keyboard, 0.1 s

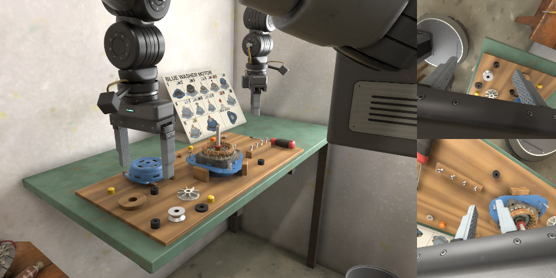R 150 242 1002, 0 100 0, 4 0 -100, 33. L -117 225 525, 0 100 0, -84 0 54, 96. Base. Camera 430, 0 32 95, 100 1 0

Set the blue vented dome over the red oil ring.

R> a2 q1 z40 L> a1 f1 w2
